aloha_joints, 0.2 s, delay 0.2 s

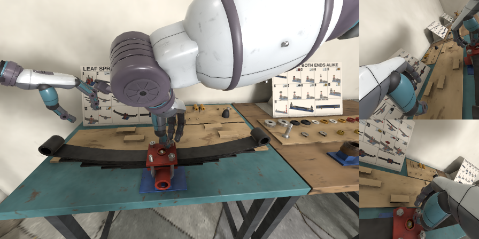R joints 159 26 -105 127 84 -95 126, 599 -1 123, -1 -1 -100, 87 -50 -1, 19, tips 23 40 152, 34 79 154, 9 79 154. L joints -23 105 70 110 116 -46 -20, 718 298 170, 17 -20 -96, -63 73 -26, 57, tips 21 -19 153, 30 -97 155, 6 -96 155. Torso joints 269. Base. Head -4 31. Camera 270 -6 391, 85 -6 -52, -7 -100 0
[-0.398, 1.840, 1.227, 1.927, 2.032, -0.806, -0.345, 0.48, 0.021, -0.019, 0.153, 0.030, -0.097, 0.155, 0.006, -0.096, 0.155, 2.781, 0.452, -1.839, 2.210, 1.470, -1.660, 2.202, 0.16, 0.023, 0.040, 0.152, 0.034, 0.079, 0.154, 0.009, 0.079, 0.154, 0.269, 0.000, 0.000, 0.000, -0.070, 0.542]

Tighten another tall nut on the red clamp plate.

[-0.396, 1.841, 1.228, 1.927, 2.031, -0.809, -0.343, 0.48, 0.021, -0.019, 0.153, 0.030, -0.097, 0.155, 0.006, -0.096, 0.155, 2.719, 0.705, -1.796, 2.307, 1.297, -1.219, 1.376, 0.19, 0.021, 0.036, 0.153, 0.034, 0.079, 0.154, 0.009, 0.080, 0.154, 0.268, 0.000, 0.000, 0.000, -0.069, 0.542]
